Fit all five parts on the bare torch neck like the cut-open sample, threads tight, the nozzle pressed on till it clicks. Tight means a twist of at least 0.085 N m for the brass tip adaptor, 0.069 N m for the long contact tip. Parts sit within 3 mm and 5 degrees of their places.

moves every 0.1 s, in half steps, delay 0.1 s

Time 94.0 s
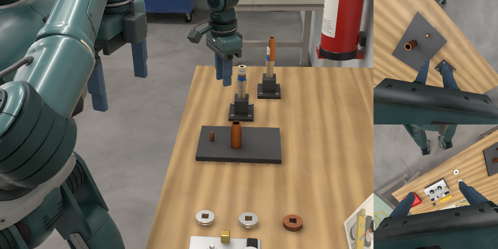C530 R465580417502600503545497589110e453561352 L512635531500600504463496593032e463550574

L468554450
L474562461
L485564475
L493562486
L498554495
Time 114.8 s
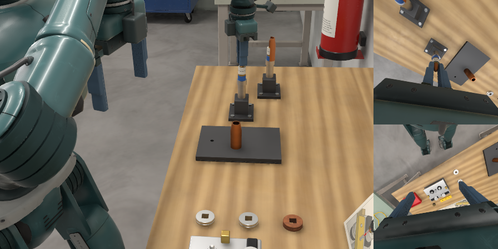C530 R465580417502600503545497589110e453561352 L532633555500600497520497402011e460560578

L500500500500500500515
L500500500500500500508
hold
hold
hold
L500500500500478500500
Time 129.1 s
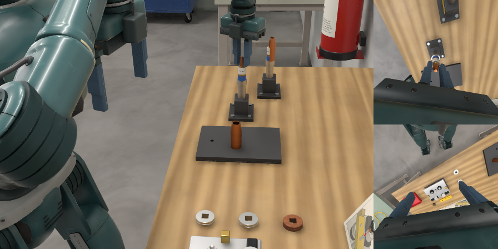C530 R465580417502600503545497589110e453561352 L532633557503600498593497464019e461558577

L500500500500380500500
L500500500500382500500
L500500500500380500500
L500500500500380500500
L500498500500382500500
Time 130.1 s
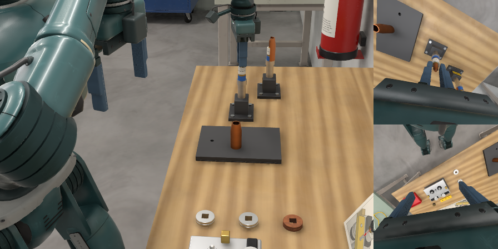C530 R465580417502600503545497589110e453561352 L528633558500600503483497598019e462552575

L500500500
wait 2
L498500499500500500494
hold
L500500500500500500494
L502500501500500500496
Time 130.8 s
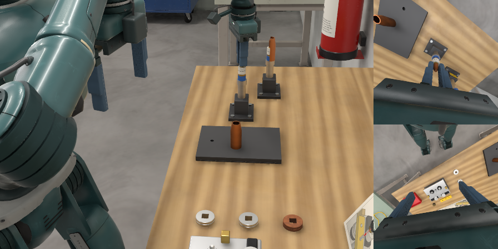C530 R465580417502600503545497589110e453561352 L528633558500600503481497598012e462552575

hold
L500500500500500500497
hold
L500500500500500500497
L500500500500500500497
L500500500500500500497
L500500500500500500497
L500500500500500500497
L500500500500500500497
L500500500500500500504
L500500500500516500500
L500500500500546500500
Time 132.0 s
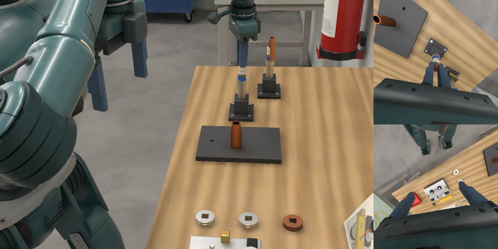C530 R465580417502600503545497589110e453561352 L528633558500600503485497599011e462552575

L500500500500570500500
L500500500500580500500
L500500500500580500500
L500500500500578500500
L500500500500578500500
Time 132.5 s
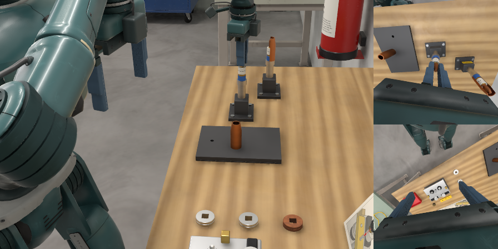C530 R465580417502600503545497589110e453561352 L529633559502600502553497585011e462555576

L500500500500578500500
L500500500500578500500
L500500500500578500500
L500500500500580500500
L500500500500580500500
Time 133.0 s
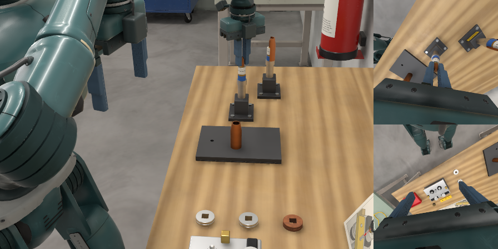C530 R465580417502600503545497589110e453561352 L531633558503600500596497526011e461557577

L500500500500580500500
L500500500500580500500
L500500500500580500500
L500500500500578500500
L500500500500578500500
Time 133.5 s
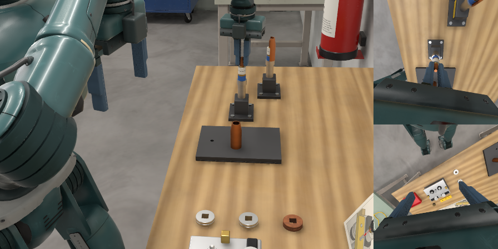C530 R465580417502600503545497589110e453561352 L532633557502600498589497454011e461559578

L500500500500580500500
L500500500500578500500
L500500500500580500500
L500500500500578500500
L500500500500564500500
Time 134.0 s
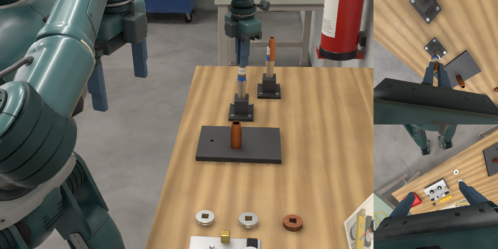C530 R465580417502600503545497589110e453561352 L532633555500600497533497406011e461560578

L500500500500532500500
hold
hold
L500500500500500500515
L500500500500500500508
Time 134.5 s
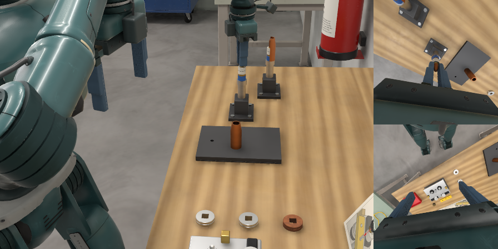C530 R465580417502600503545497589110e453561352 L532633555500600497520497402014e461560578

hold
hold
hold
L500500500500478500500
L500500500500430500500
L500500500500394500500
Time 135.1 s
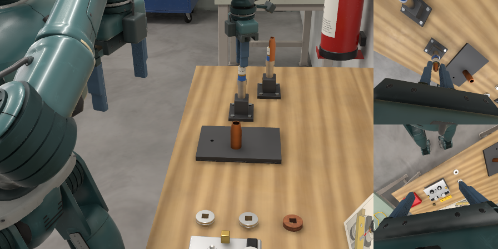C530 R465580417502600503545497589110e453561352 L532633555500600497542497409019e461560578

L500500500500384500500
L500500500500382500500
L500500500500382500500
L500500500500380500500
L500500500500380500500
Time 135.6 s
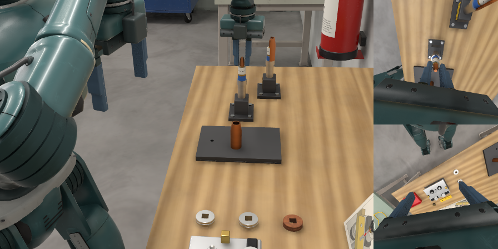C530 R465580417502600503545497589110e453561352 L532634558503600499600497498019e461557577

L500500500500380500500
L500500500500382500500
L500500500500382500500
L500500500500382500500
L500500500500380500500
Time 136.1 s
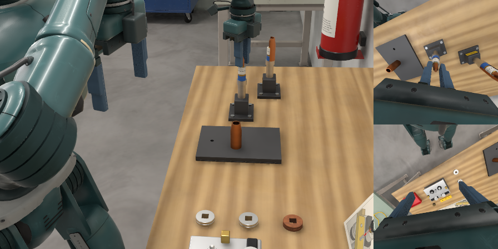C530 R465580417502600503545497589110e453561352 L529634559502600503546497589019e462554576

L500498500500380500500
L500500500500404500500
L500500500500450500500
hold
hold
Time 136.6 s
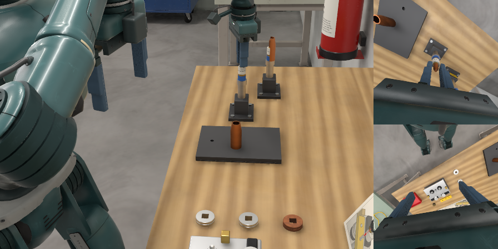C530 R465580417502600503545497589110e453561352 L528633558500600504480497598019e462552575

hold
hold
L500500500500500500494
hold
L500500500500500500494
L500500500500500500496
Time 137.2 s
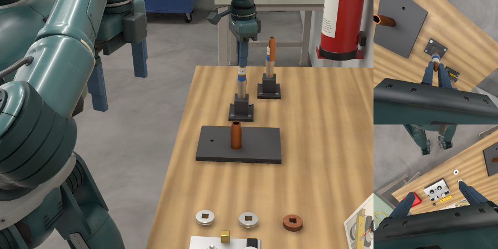C530 R465580417502600503545497589110e453561352 L528633558500600503480497598012e462552575

hold
L500500500500500500497
L500500500500500500497
L500500500500500500497
L500500500500500500497
L500500500500500500497
L500500500500500500497
L500500500500500500497
L500500500500500500497
L500500500500500500497
L500500500500500500497
L500500500500504500497
L500500500500530500497
L500500500500560500504
L500500500500576500500
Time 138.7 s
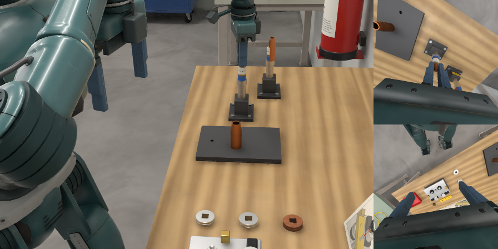C530 R465580417502600503545497589110e453561352 L528633558501600503503497600011e462553575

L500500500500580500500
L500500500500580500500
L500500500500578500500
L500500500500578500500
L500500500500580500500
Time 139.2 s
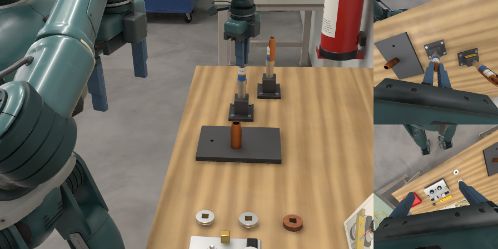C530 R465580417502600503545497589110e453561352 L530633559503600502570497572011e461555577

L500500500500580500500
L500500500500580500500
L500500500500580500500
L500500500500578500500
L500500500500578500500
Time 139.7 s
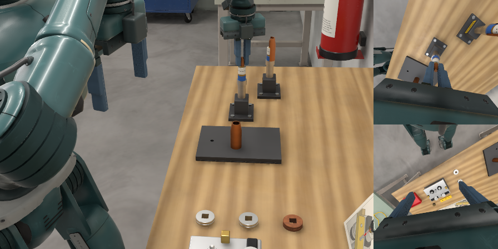C530 R465580417502600503545497589110e453561352 L532633558503600499600497505011e461557577

L500500500500580500500
L500500500500580500500
L500500500500580500500
L500500500500580500500
L500500500500578500500
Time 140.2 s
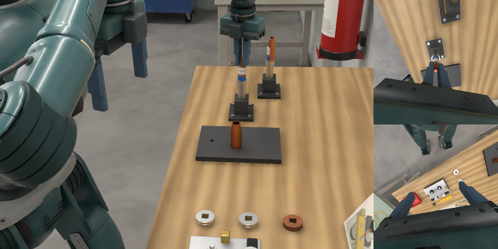C530 R465580417502600503545497589110e453561352 L532634556502600497576497435011e461559578

L500500500500578500500
L500500500500580500500
L500500500500576500500
L500500500500550500500
hold
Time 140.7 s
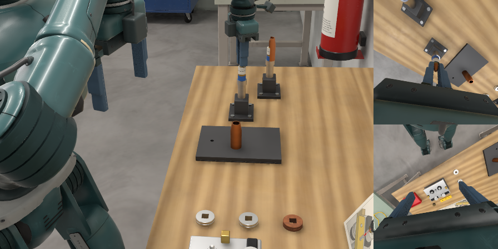C530 R465580417502600503545497589110e453561352 L532634555500600497521497402011e461560578

hold
hold
L500500500500500500515
L500500500500500500508
hold
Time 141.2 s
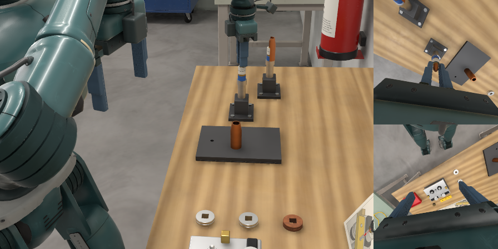C530 R465580417502600503545497589110e453561352 L532634555500600497520497402019e461560578

hold
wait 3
L500500500500482500500
L500500500500446500500
L500500500500418500500
L500500500500410500500
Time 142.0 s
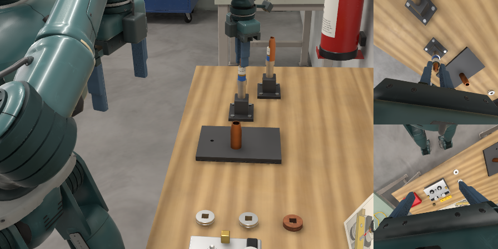C530 R465580417502600503545497589110e453561352 L532634555501600497553497415019e461560578

L500500500500426500500
L500500500500460500500
hold
hold
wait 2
L500500500500500500481
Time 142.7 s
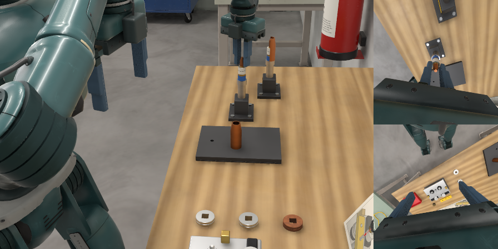C530 R465580417502600503545497589110e453561352 L532634556502600497578497438019e461559578

hold
hold
hold
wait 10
L500500500500504500500
L500500500500512500500
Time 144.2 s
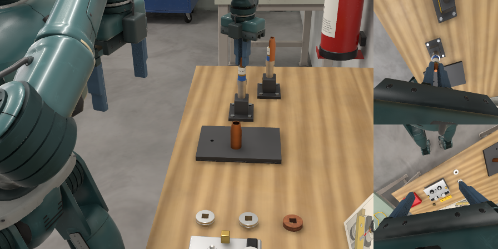C530 R465580417502600503545497589110e453561352 L532634556502600497578497438011e461559578

L500500500500520500500
L500500500500518500500
L500500500500512500500
L500500500500510500500
L500500500500508500500
